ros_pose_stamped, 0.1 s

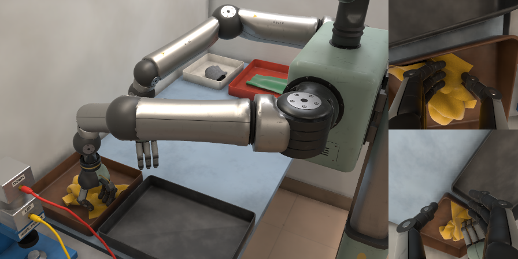R 562 102 132, 0 0 -100, -65 76 0, 60, tips 0 -40 145, 23 38 146, 0 38 146, -23 38 147. L 642 267 35, 0 0 -100, 30 95 0, 30, tips 0 25 145, 23 -23 146, 0 -23 146, -23 -23 146. Base. Camera -63 920 933, 40 -72 -56, -88 -48 0
right_pose: {position: {x: 0.5622, y: 0.1020, z: 0.1315}, orientation: {x: -0.346, y: 0.938, z: 0.002, w: 0.001}}
right_gripper: {position: 0.0598}
right_thumb: {thumb_x: 0.0000, thumb_y: -0.0396, thumb_z: 0.1450}
right_index: {index_x: 0.0230, index_y: 0.0380, index_z: 0.1464}
right_middle: {middle_x: 0.0000, middle_y: 0.0379, middle_z: 0.1463}
right_ring: {ring_x: -0.0230, ring_y: 0.0378, ring_z: 0.1466}
left_pose: {position: {x: 0.6417, y: 0.2667, z: 0.0350}, orientation: {x: 0.154, y: 0.988, z: 0.002, w: 0.002}}
left_gripper: {position: 0.0296}
left_thumb: {thumb_x: 0.0000, thumb_y: 0.0248, thumb_z: 0.1452}
left_index: {index_x: 0.0230, index_y: -0.0231, index_z: 0.1462}
left_middle: {middle_x: 0.0000, middle_y: -0.0225, middle_z: 0.1464}
left_ring: {ring_x: -0.0230, ring_y: -0.0229, ring_z: 0.1464}
base: {forward: 0.0000, left: 0.0000, turn_left: 0.000}

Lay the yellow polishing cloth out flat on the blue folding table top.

right_pose: {position: {x: 0.5621, y: 0.1019, z: 0.1316}, orientation: {x: -0.346, y: 0.938, z: 0.002, w: 0.001}}
right_gripper: {position: 0.0605}
right_thumb: {thumb_x: 0.0000, thumb_y: -0.0399, thumb_z: 0.1450}
right_index: {index_x: 0.0230, index_y: 0.0375, index_z: 0.1464}
right_middle: {middle_x: 0.0000, middle_y: 0.0385, middle_z: 0.1463}
right_ring: {ring_x: -0.0230, ring_y: 0.0381, ring_z: 0.1467}
left_pose: {position: {x: 0.6414, y: 0.2666, z: 0.0317}, orientation: {x: 0.154, y: 0.988, z: 0.002, w: 0.002}}
left_gripper: {position: 0.0299}
left_thumb: {thumb_x: 0.0000, thumb_y: 0.0244, thumb_z: 0.1454}
left_index: {index_x: 0.0230, index_y: -0.0233, index_z: 0.1462}
left_middle: {middle_x: 0.0000, middle_y: -0.0227, middle_z: 0.1464}
left_ring: {ring_x: -0.0230, ring_y: -0.0231, ring_z: 0.1463}
base: {forward: 0.0000, left: 0.0001, turn_left: 0.000}
